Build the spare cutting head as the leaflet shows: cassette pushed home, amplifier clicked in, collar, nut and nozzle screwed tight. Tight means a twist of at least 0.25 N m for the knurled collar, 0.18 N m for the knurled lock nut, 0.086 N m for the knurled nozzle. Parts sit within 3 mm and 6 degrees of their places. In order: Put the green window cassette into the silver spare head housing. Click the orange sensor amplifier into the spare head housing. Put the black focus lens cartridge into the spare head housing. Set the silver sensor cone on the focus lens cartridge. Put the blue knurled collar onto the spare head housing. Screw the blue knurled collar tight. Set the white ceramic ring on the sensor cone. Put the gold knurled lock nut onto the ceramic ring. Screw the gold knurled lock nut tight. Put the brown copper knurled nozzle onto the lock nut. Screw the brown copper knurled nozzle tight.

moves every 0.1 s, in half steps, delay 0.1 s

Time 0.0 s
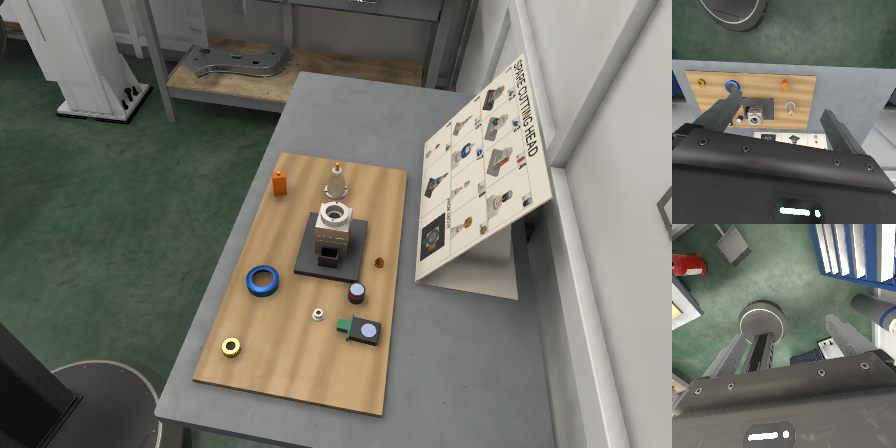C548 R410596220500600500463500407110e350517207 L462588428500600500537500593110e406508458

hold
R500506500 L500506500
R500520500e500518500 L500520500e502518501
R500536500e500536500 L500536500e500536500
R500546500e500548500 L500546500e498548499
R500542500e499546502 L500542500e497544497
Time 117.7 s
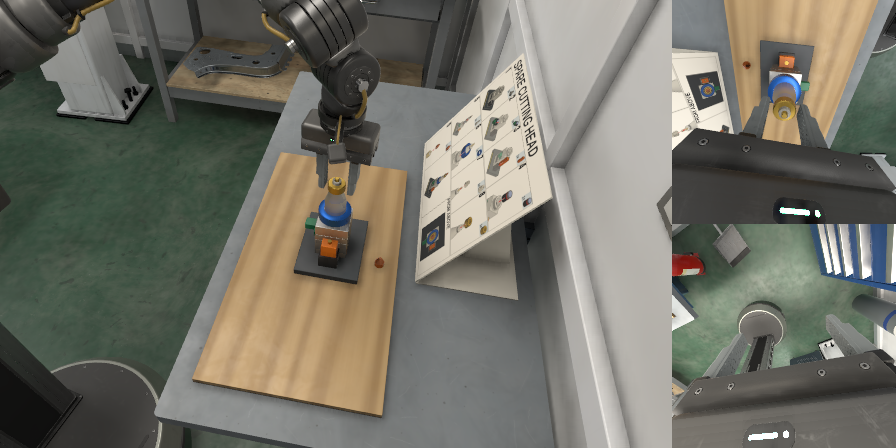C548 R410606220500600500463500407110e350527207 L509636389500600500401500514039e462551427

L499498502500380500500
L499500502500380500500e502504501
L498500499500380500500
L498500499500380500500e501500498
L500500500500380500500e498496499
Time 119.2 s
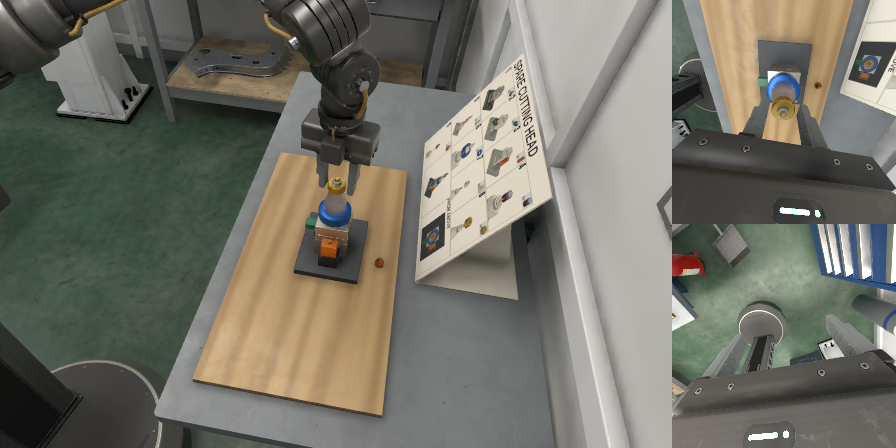C548 R410606220500600500463500407110e350527207 L509636389500600500599500484039e463554428

L498500499500380500500e500496497
L500500500500378500500e498496499
L500500500500380500500
L500500500500384500500e499500502
L499500502499402502500
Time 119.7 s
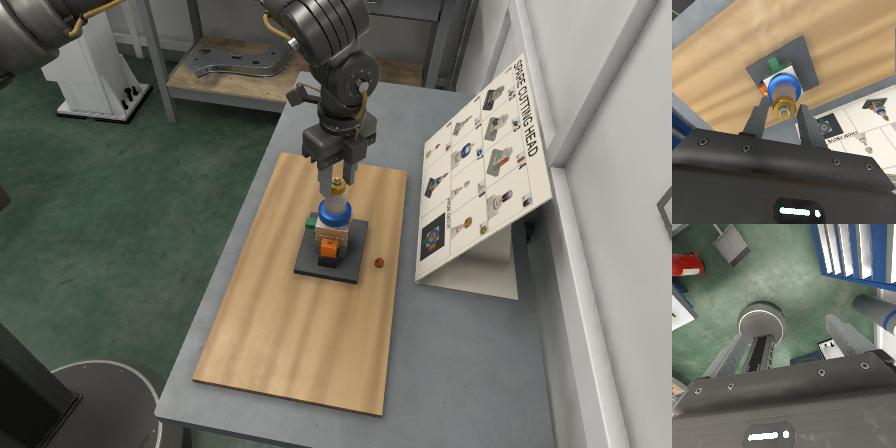C548 R410607220500600500463500407110e350527207 L508636389500600500564500577039e463554427

L500498500500424500500
L500500500500456500500
hold
hold
L500498500500500500483
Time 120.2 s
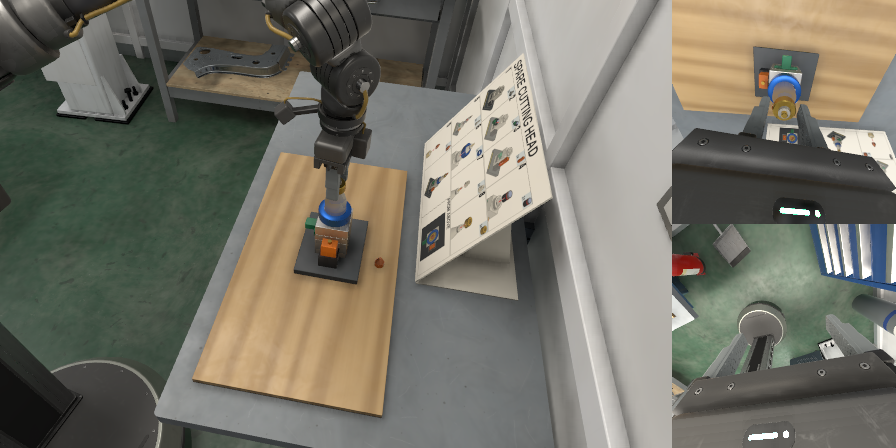C548 R410606220500600500463500407110e350527207 L509636389500600500533500594039e463555427

hold
hold
hold
L500500500500504500500
L500500500500518500492e497494500
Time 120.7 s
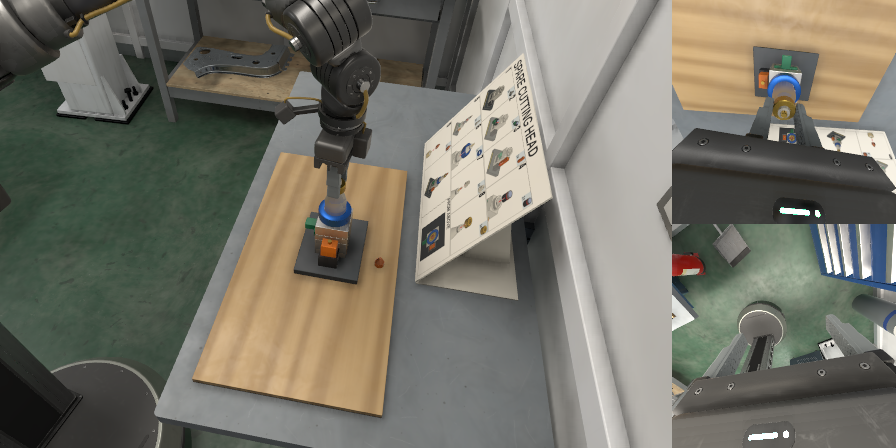C548 R410606220500600500463500407110e350527207 L509636389500600500533500594030e463555427

L500500500500536500500
L500500500500570500500
L500500500500600500500e493482496
L500500500500616500500
L500500500500620500500
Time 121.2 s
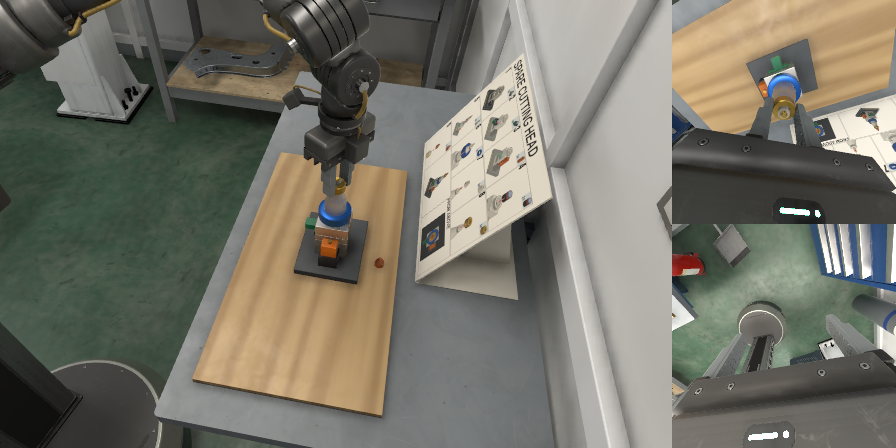C548 R410606220500600500463500407110e350527207 L509636389500600500584500555029e462551426

L500500500500620500500
L500500500500620500500
L500498500500620500500e498494499
L500498500500620500500e502502501
L500498500500620500500
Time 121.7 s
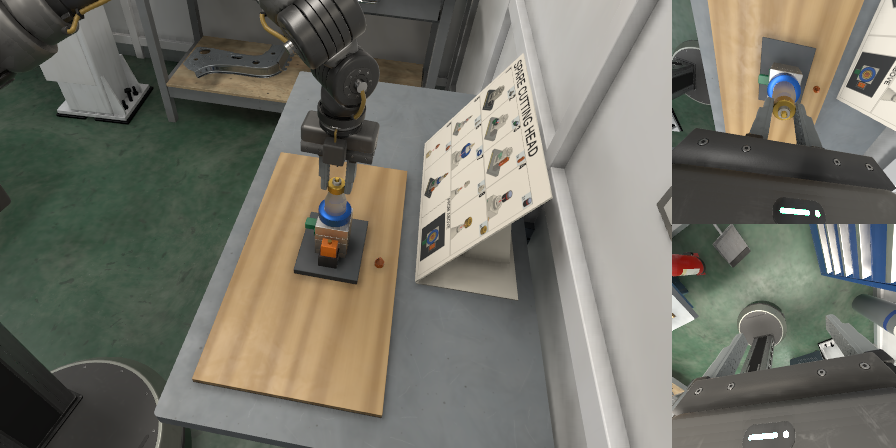C548 R410606220500600500463500407110e350527207 L508636389500600500590500456029e461549426

L500498500500620500500e500502500
L500498500500618500500
L500498500500620500500e500500500
L500498500500620500500
L500498500500620500500e502504501
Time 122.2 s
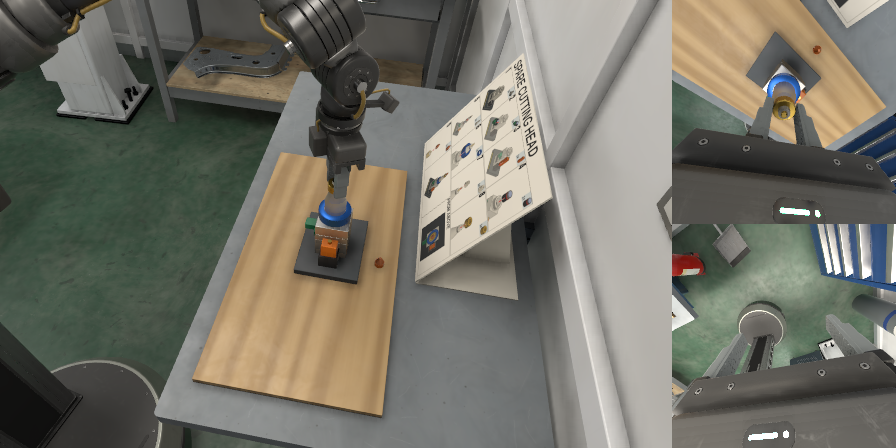C548 R410606220500600500463500407110e350527207 L508636389500600500507500400029e461549426

L501498498500620500500
L501498498500620500500e500502500
L501498498500620500500
L501498498498620499500e500502503
L501498498498620499500
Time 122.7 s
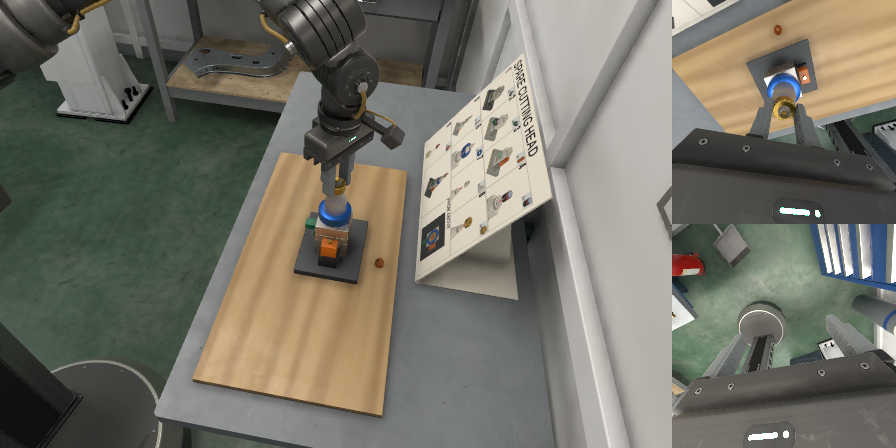C548 R410606220500600500463500407110e350527207 L508636389500600500418500443029e461549425

L501498498500620500500e502504504
L500498500500620500500
L500498500500616500500
L500498500500602500500e498498499
L500498500500578500500
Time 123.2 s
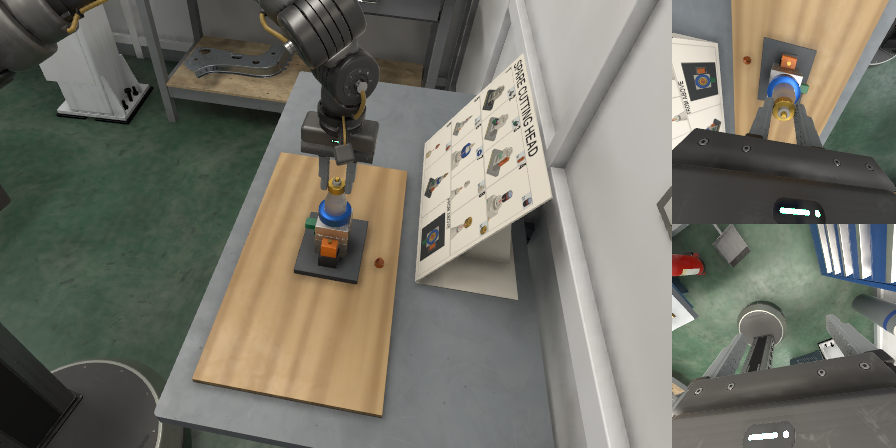C548 R410606220500600500463500407110e350527207 L508636389500600500407500537030e461549425

L502500501500544500500
hold
hold
L500500500500502500500
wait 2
L500500500500502500510
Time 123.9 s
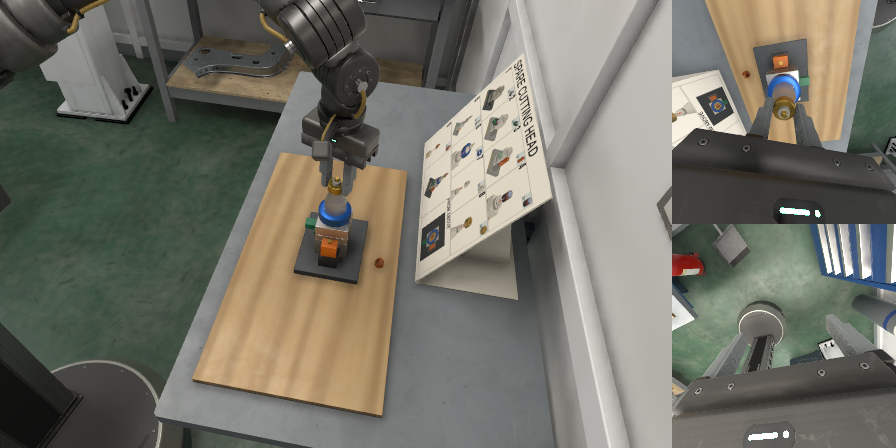C548 R410606220500600500463500407110e350527207 L508636389500600500416500554029e461549425

hold
hold
hold
L500492500
L500476500
L505464497500486500500
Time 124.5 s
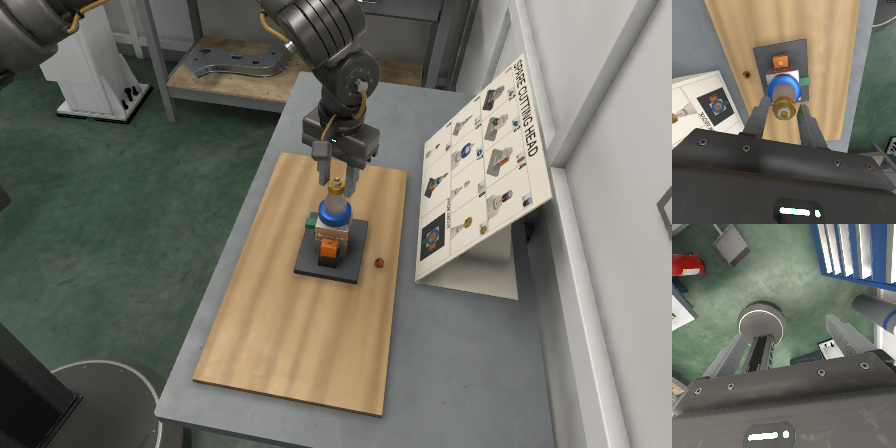C548 R410606220500600500463500407110e350527207 L509635389500600500417500555039e461548425

L514460493500464500500
L526466488500438500500
L537474485500414500500
L543488482500398500503
L547502480500394500500e521520443
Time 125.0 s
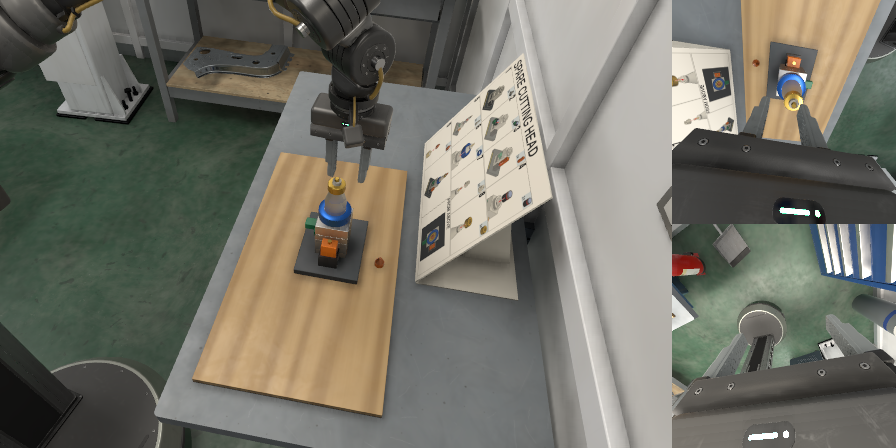C548 R410606220500600500463500407110e350527207 L514627387500600500400500510039e463548417

L545522479500392500500e523530440
L547538480501392498500
L543560482501396498500
L540584485501406498500
L532602488500422500500
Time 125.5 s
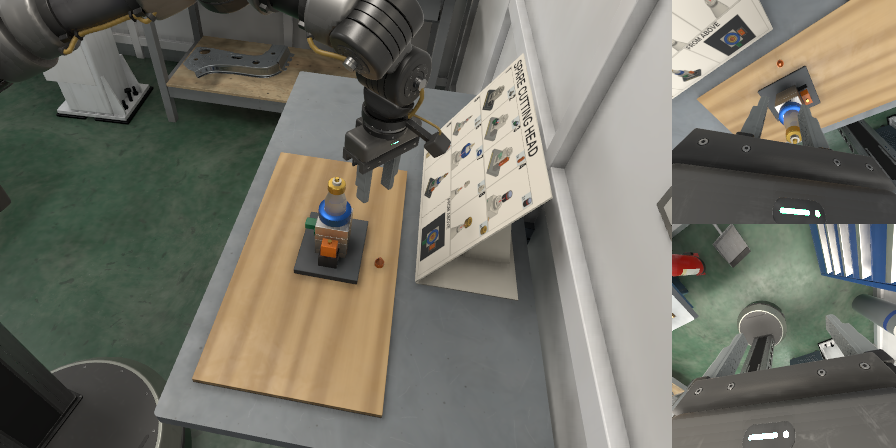C548 R410606220500600500463500407110e350527207 L525636381500600500432500427042e469561403

L525608490500444500500
L517608493498462499500
L511606496500478497500
L506594500500488497500
L503570500
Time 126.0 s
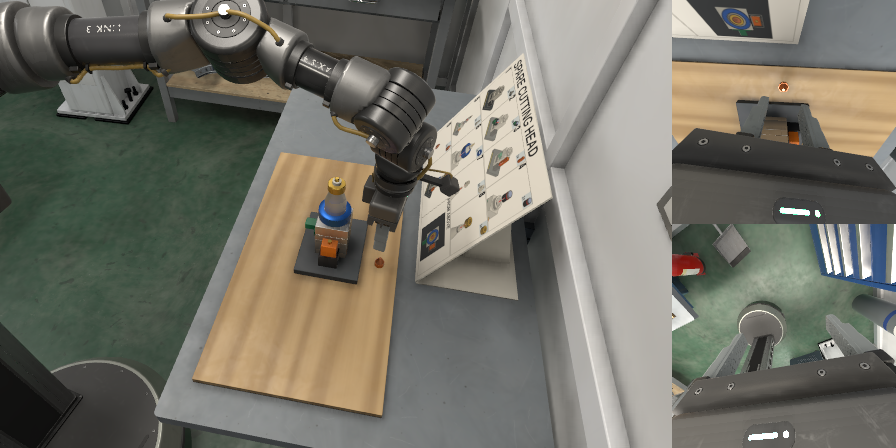C548 R410606220500600500463500407110e350527207 L530663380500600500466500406042e473580398

L500542500500498500500
L500518500
hold
hold
hold
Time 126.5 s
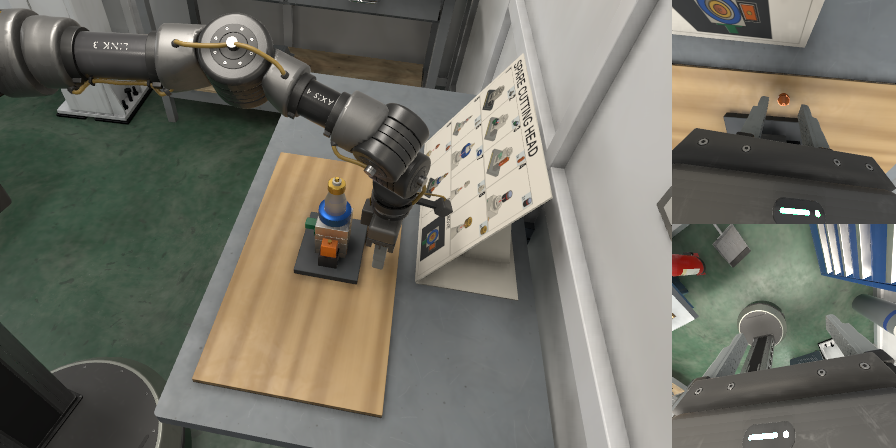C548 R410606220500600500463500407110e350527207 L531670380500600500467500406042e473584397

L500512500
L502526501
L499534502
L499530502
L500518500
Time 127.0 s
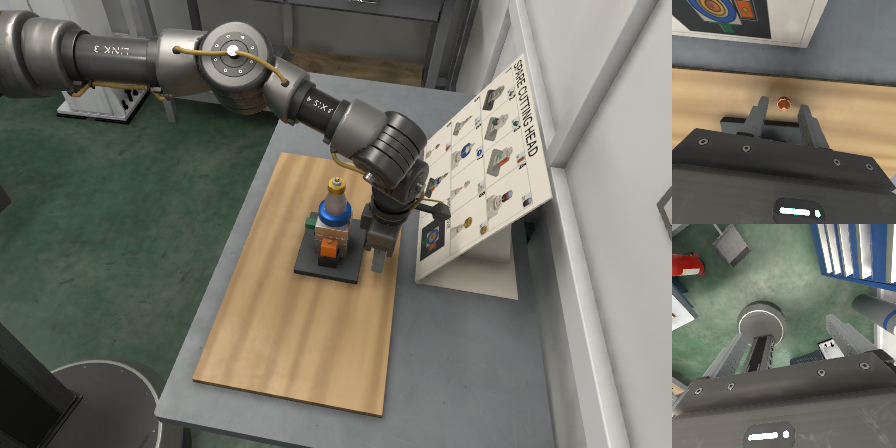C548 R410606220500600500463500407110e350527207 L530675380500600500467500406042e473588396

hold
hold
L500498500500500500468
hold
L500500500
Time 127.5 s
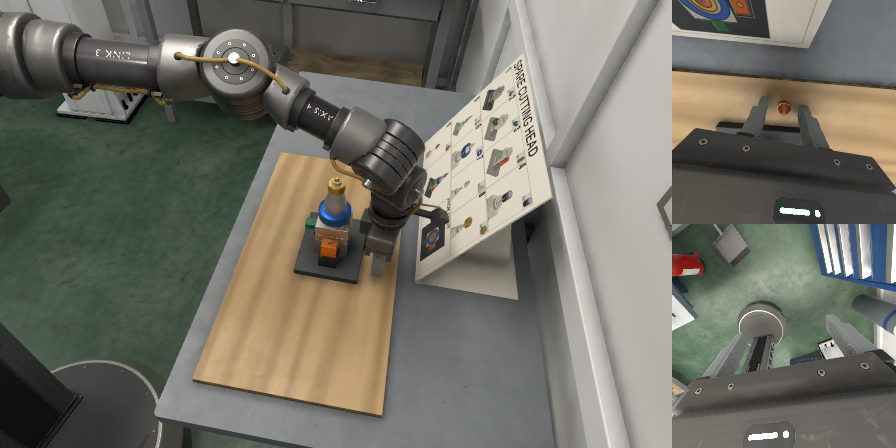C548 R410606220500600500463500407110e350527207 L531676380500600500467500406031e473589395

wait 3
L500500500500500500493
hold
hold
L499478502
L499450502500498500500
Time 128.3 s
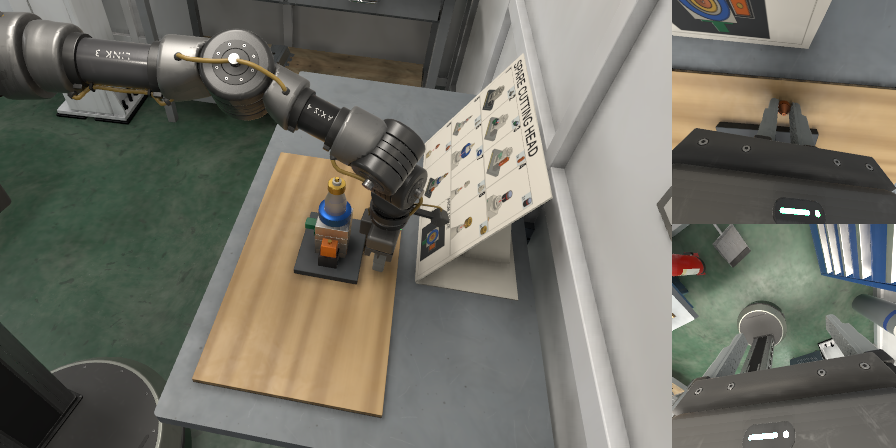C548 R410607220500600500463500407110e350528207 L531676380500600500467500406017e473588396

L497416500498488499500
L493396502500476500500
L488382505500458500500
L483382507502440501500e487416521
L478390510500416500500e483408528
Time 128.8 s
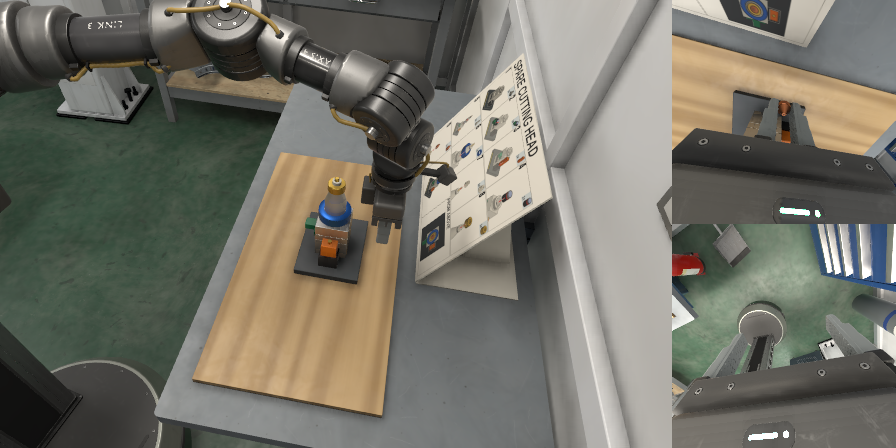C548 R410606220500600500463500407110e350527207 L529651380501600500494500400017e472571402

L474400512499398502500e479408527
L471418512499388502500e478428528
L470436513499386502500e480440525
L471452512502384501500e479454527
L471462512502384501500e483464525
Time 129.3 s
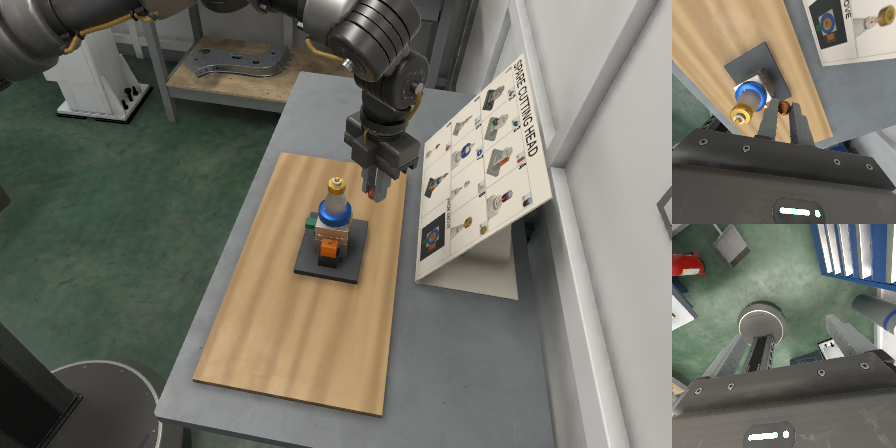C548 R410606220500600500463500407110e350527207 L522631383500600500577500436017e466553410

L471470512500382500500e485470529
L471474512499384502500e482476535
L470480513499384502500e485478532
L471486512499384502500e486484531
L472494513500384500500e486486531
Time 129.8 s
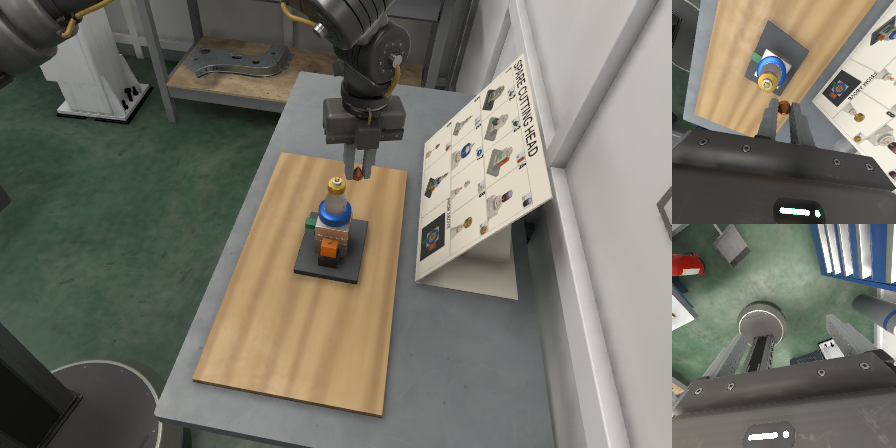C548 R410606220500600500463500407110e350527207 L515625386500600500595500531017e462547418

L472498510500384500500e489496533
L474502512500392500500e489496530
L475508510499404502500e492500527
L483514507499436502500
L492516503500464500500
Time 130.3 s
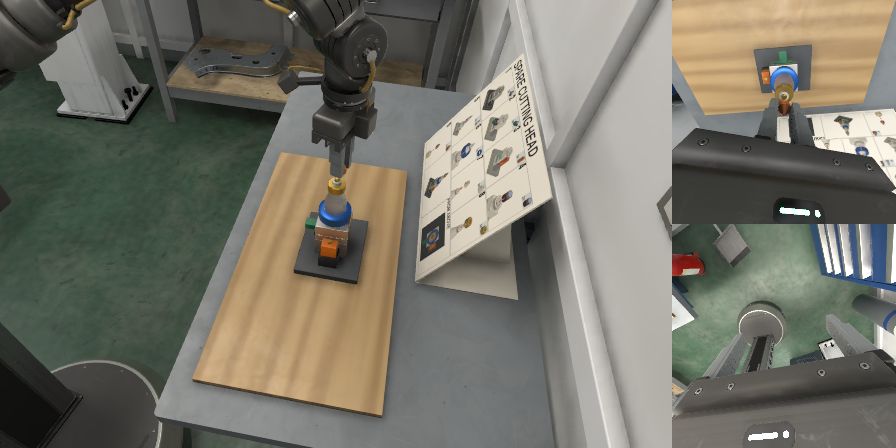C548 R410606220500600500463500407110e350527207 L509626389500600500539500592017e460546425

L497512500500486500500
hold
hold
hold
L499504502
L499510502
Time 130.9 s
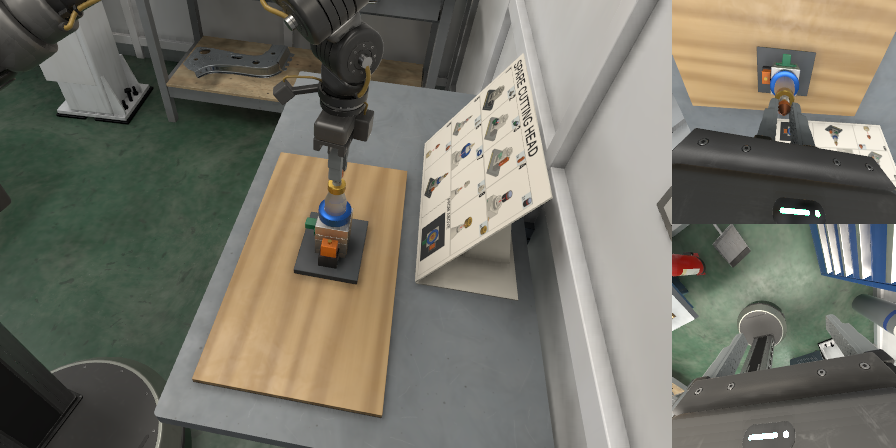C548 R410606220500600500463500407110e350527207 L508628389500600500534500594017e460548426

L500512500
L500508500
L500506500
L500504500
hold
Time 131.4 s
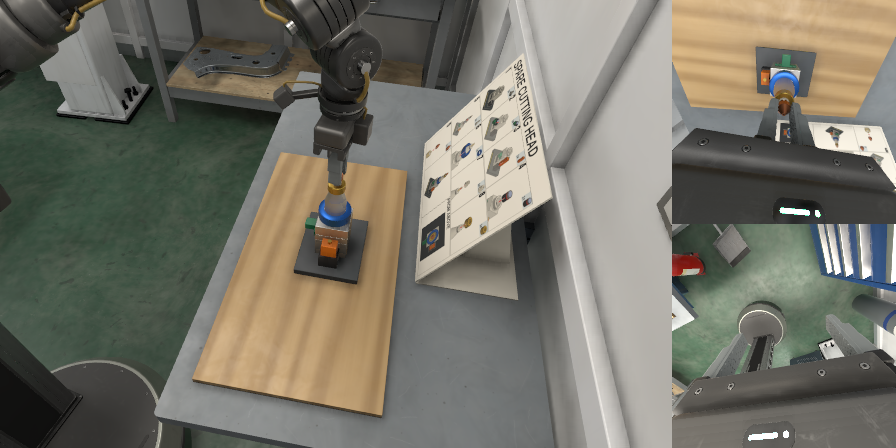C548 R410606220500600500463500407110e350527207 L508630389500600500534500594017e461549426

L500502500
hold
hold
L500502500500516500500
L500502500500538500500
L500502500500572500500
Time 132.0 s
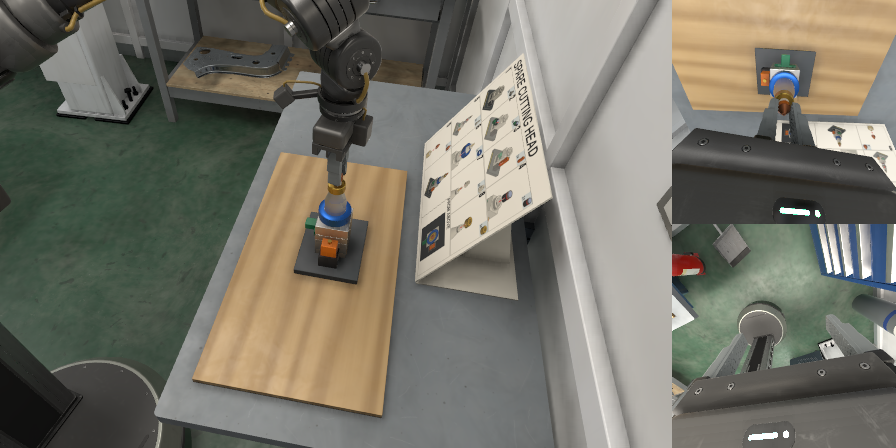C548 R410606220500600500463500407110e350527207 L508630389500600500544500590017e461549426

L500502500500600500500e494482492
L500502500500616500500
L500502500500620500500
L500502500500620500500e500496497
L500502500500620500500e502502501
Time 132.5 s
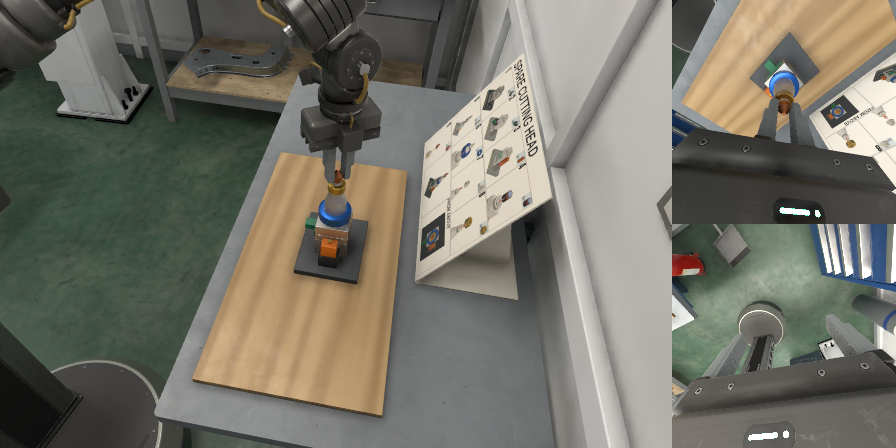C548 R410606220500600500463500407110e350527207 L508630389500600500599500516017e460545425

L500502500500620500500
L498502499500620500500e502504501
L498502499500620500500
L498502499500620500500
L498502499500618500500e500502503
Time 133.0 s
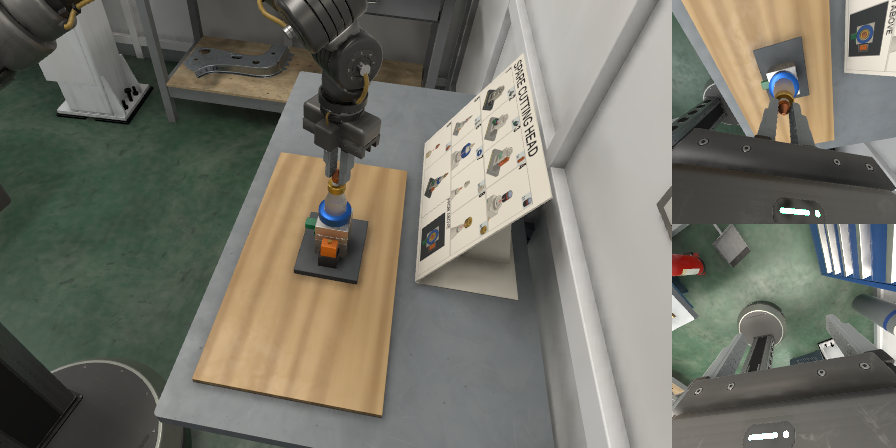C548 R410606220500600500463500407110e350527207 L509630389500600500564500423017e459544424

L498502499500620500500
L497502500500620500500e502506504
L497502500500618500500
L497502500500620500500e502506504
L497502500500620500500
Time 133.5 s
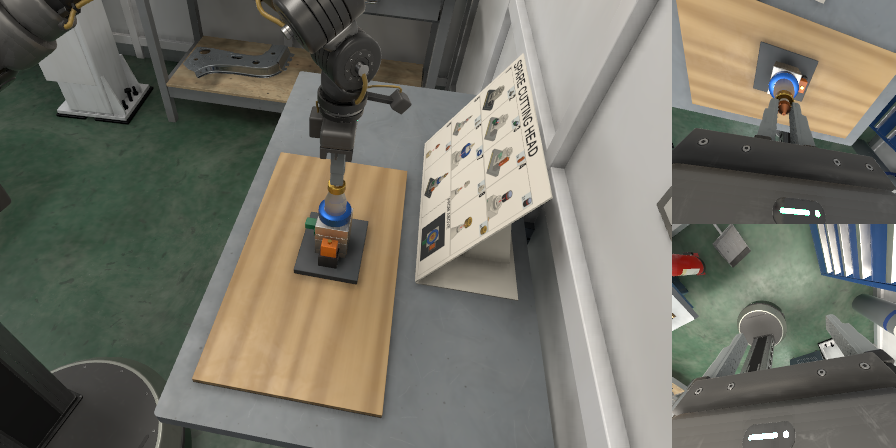C548 R410606220500600500463500407110e350527207 L509630389501600500466500406017e459545425

L499502502499620502500e503506503
L499502502502620501500
L499502502502620501500e503506500
L499500502500618500500
L499500502500620500500e502506504
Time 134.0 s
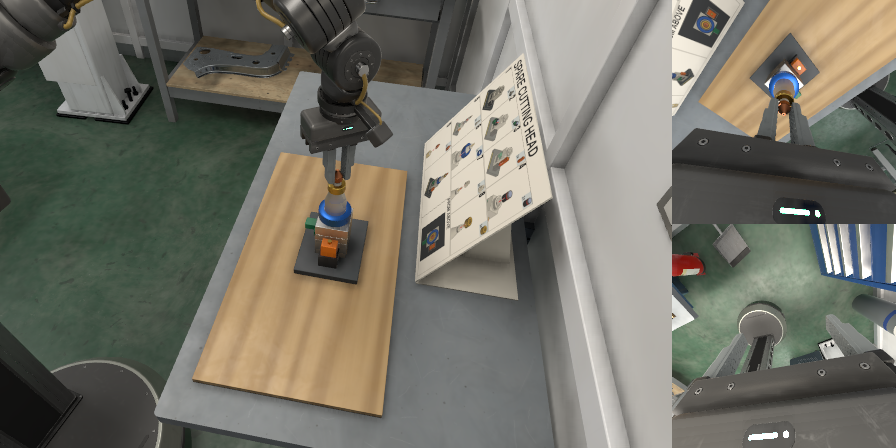C548 R410607220500600500463500407110e350527207 L508630389500600500402500482017e460545425

L499500502500616500500
L499500502500600500500
L499500502500576500500
L500500500500544500500
hold
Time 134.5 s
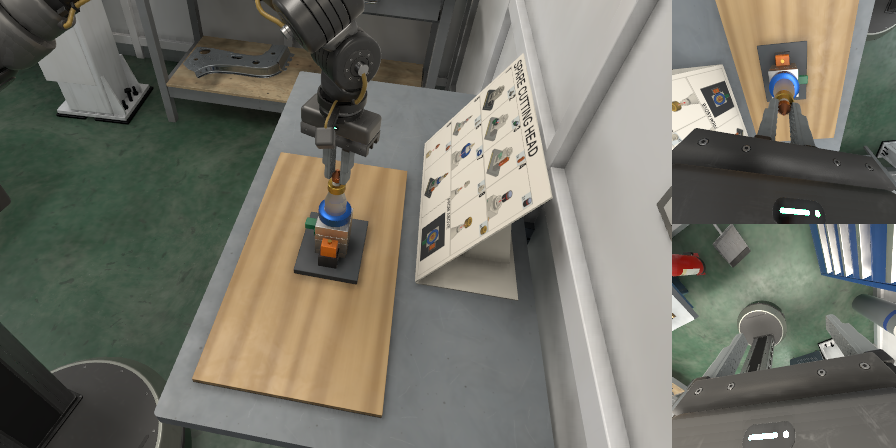C548 R410606220500600500463500407110e350527207 L508630389500600500416500555017e459544425

hold
hold
hold
L499500502500500500510
hold
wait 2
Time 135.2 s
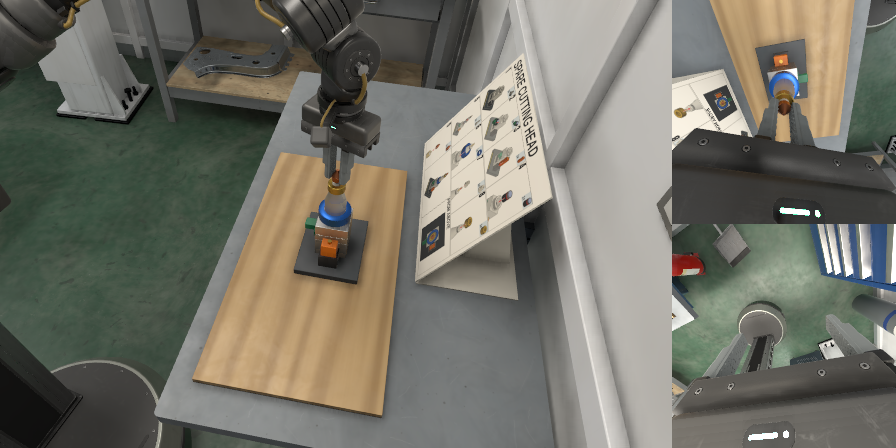C548 R410606220500600500463500407110e350527207 L508630389500600500417500555027e459544425

L500500500
hold
L501500498500492500500
L501500498500476500500
L500500500500446500500
L500500500500414500500
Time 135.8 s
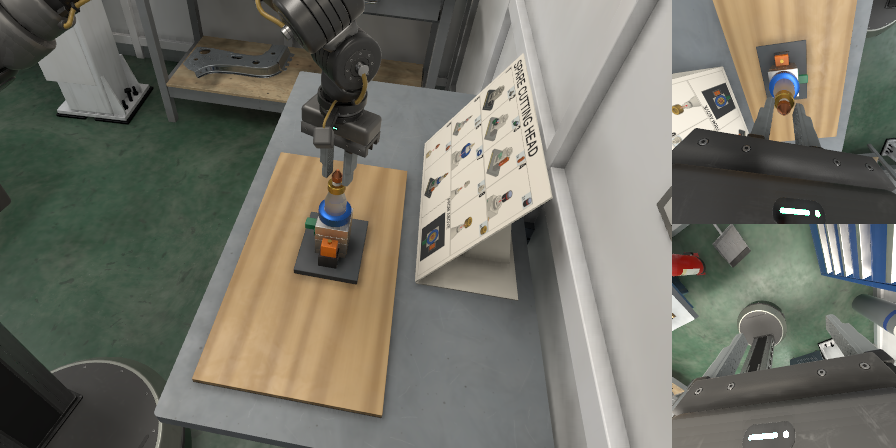C548 R410606220500600500463500407110e350527207 L509630389500600500411500546027e459545425

L500500500500392500500
L500500500500382500500
L500500500500378500500
L500500500500380500500e505512504
L500500500500380500500e500498497
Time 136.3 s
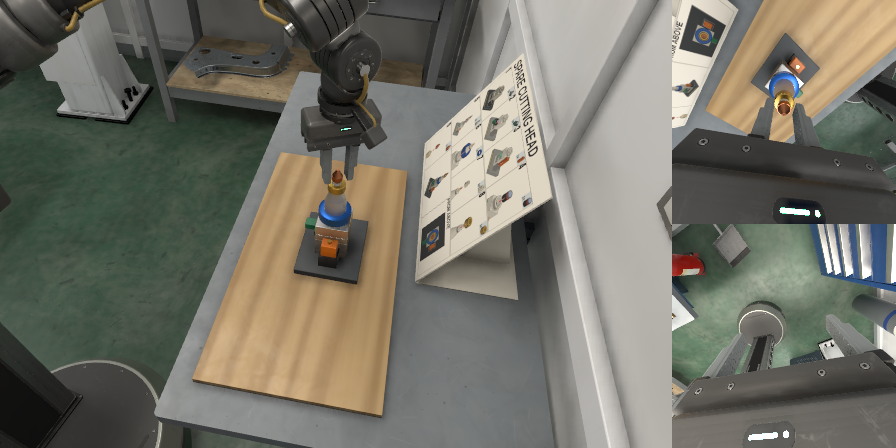C548 R410606220500600500463500407110e350527207 L509630389500600500411500454027e461550427

L499500502500380500500
L497498500500380500500e498498499
L500500500500382500500
L500500500500382500500e500498497
L500500500500382500500e498496499
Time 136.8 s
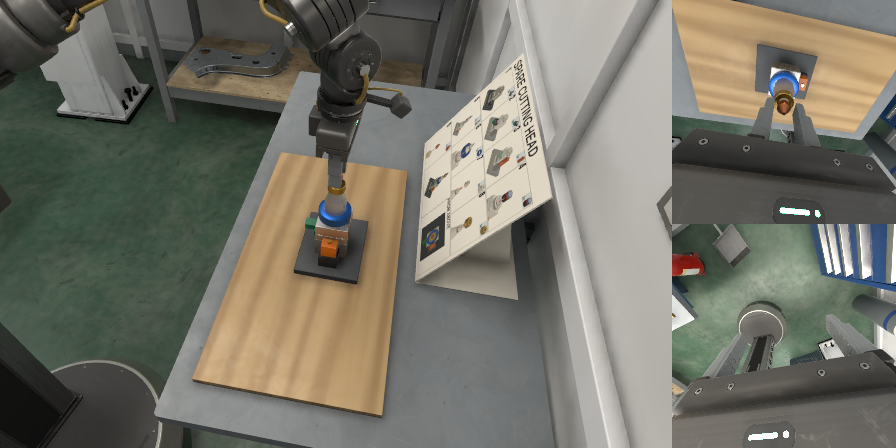C548 R410606220500600500463500407110e350528207 L508630389500600500495500400027e461550427

L500498500500380500500
L498500499500378500500e500498500
L500500500500380500500
L500500500500380500500e498494499
L499500502500382500500
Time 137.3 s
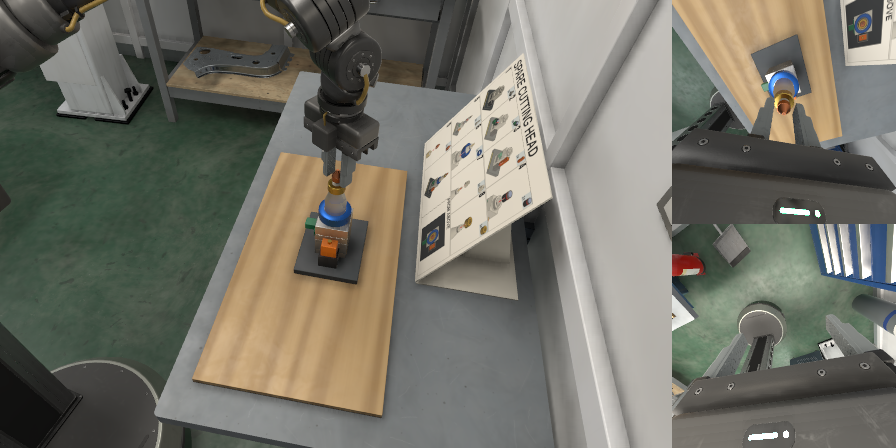C548 R410606220500600500463500407110e350527207 L508630389500600500584500446027e461550426

L500498500500382500500e498498499
L500500500500380500500e498498499
L500500500500380500500
L500500500500382500500e500500500
L500500500500382500500
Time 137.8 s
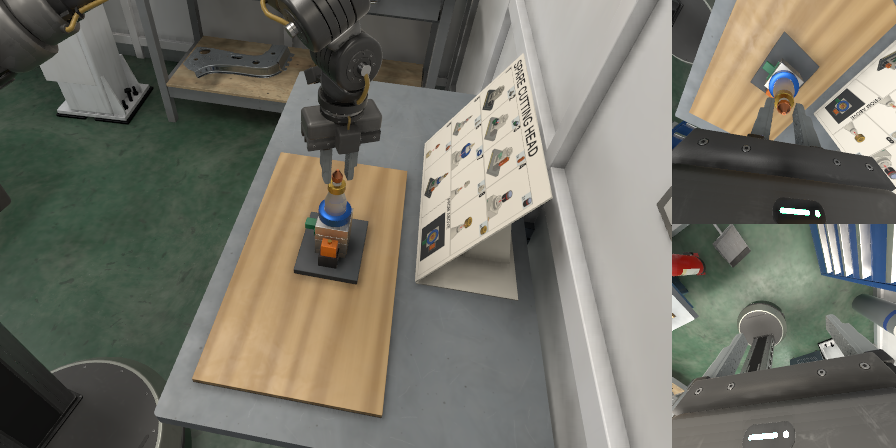C548 R410606220500600500463500407110e350527207 L508630389500600500590500544027e461550426

L500498500500390500500e497494500
L500500500500412500500e496492499
L499500502500440500500
L497500500500470500500
hold
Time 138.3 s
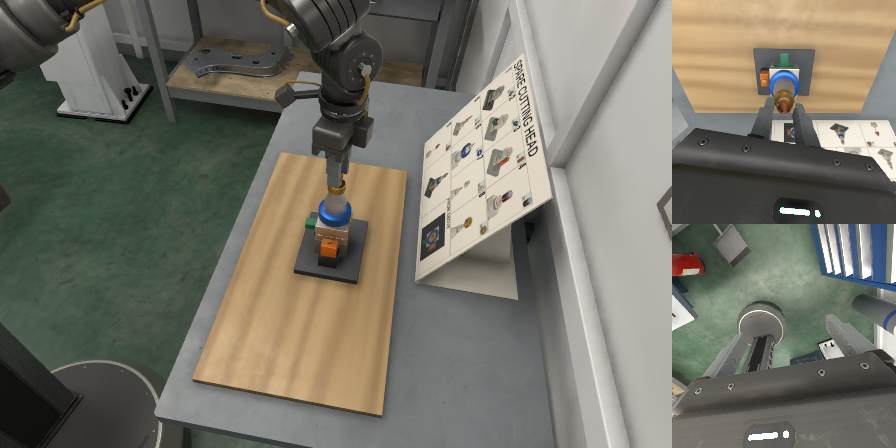C548 R410607220500600500463500407110e350527207 L508630389500600500535500594027e461549426

L500500500
L500500500500502500483
hold
hold
hold
hold
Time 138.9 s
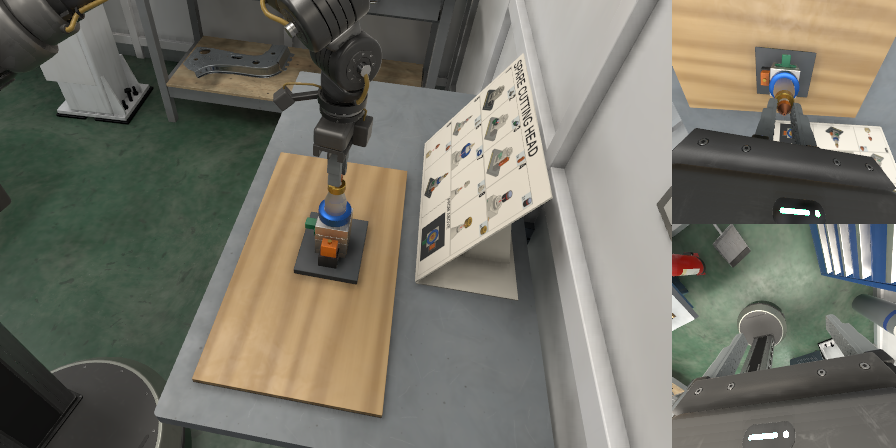C548 R410606220500600500463500407110e350527207 L508630389500600500534500594017e461549426

hold
L500500500500508500493
L500500500500524500500
L500500500500554500500
L500500500500586500500e494484495
L500500500500610500500
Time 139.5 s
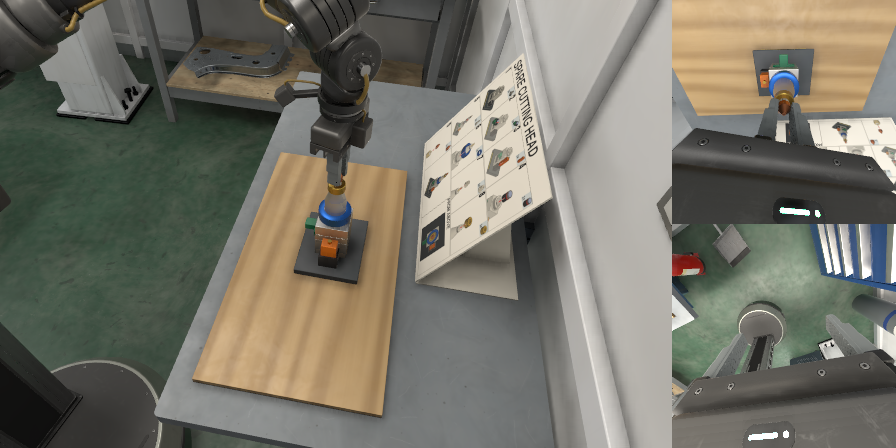C548 R410606220500600500463500407110e350527207 L508630389500600500556500583017e461548426

L500500500500618500500
L500500500500620500500
L500500500500620500500
L500500500500618500500e501500498
L500500500500620500500
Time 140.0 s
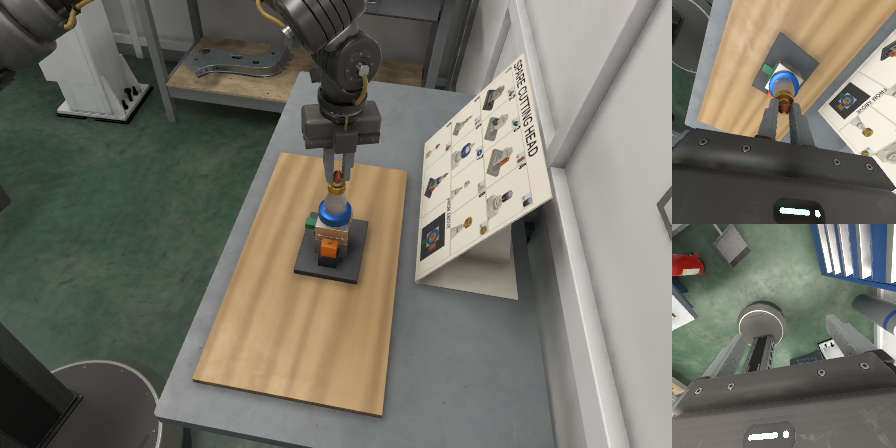C548 R410606220500600500463500407110e350527207 L508630389500600500600500496017e459545425

L500500500500622500500e503506503
L500500500500622500500
L500500500500620500500e502504501
L500500500500620500500
L500500500500618500500e502504501
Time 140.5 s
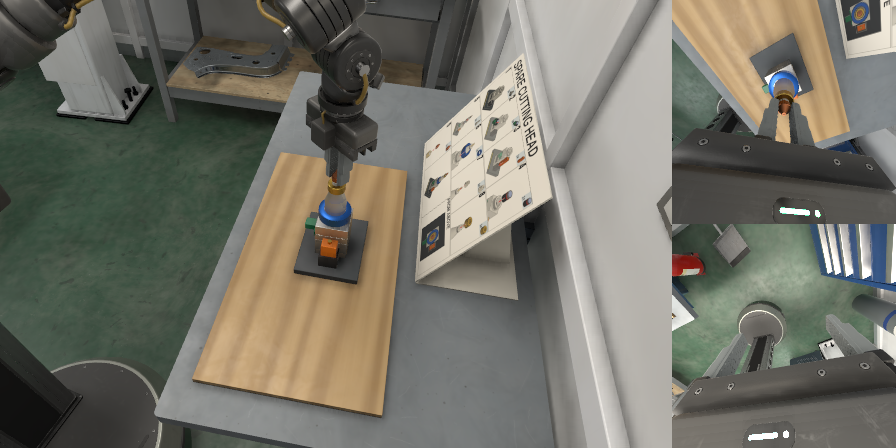C548 R410607220500600500463500407110e350527207 L508630389500600500546500411017e460545425

L500500500500618500500
L500498500500620500500e502502501
L500498500500620500500
L500498500500620500500e500502503
L500498500500620500500
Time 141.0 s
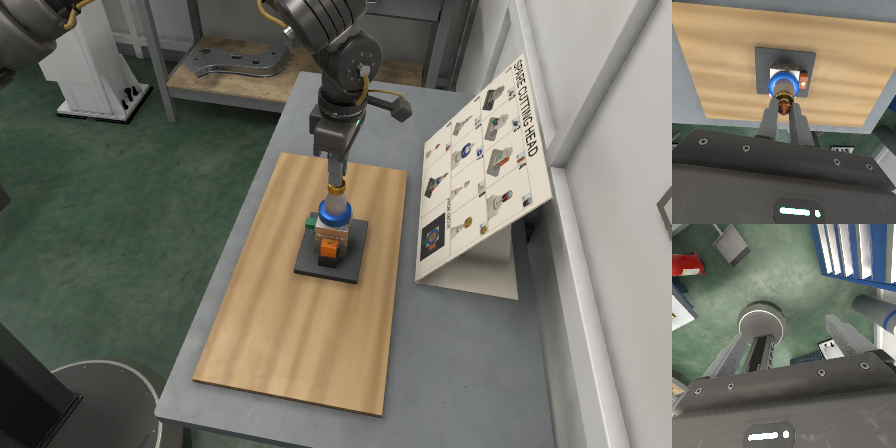C548 R410606220500600500463500407110e350527207 L508630389500600500447500415017e460545425

L500498500500620500500e500504503
L500498500498620499500
L500498500498622499500e500502503
L500498500500620500500e500502503
L500498500500608500500
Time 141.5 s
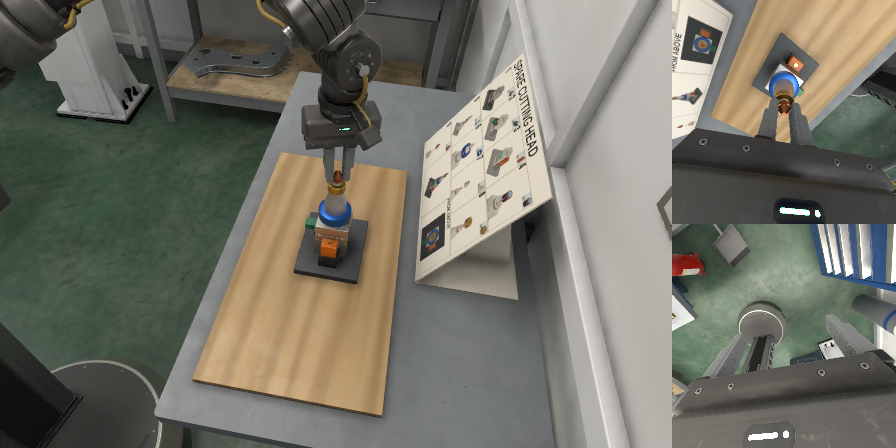C548 R410606220500600500463500407110e350527207 L508630389500600500400500503017e460546425

L500498500500588500500
L500498500500558500500
L500498500500528500500
L500498500500508500500
hold
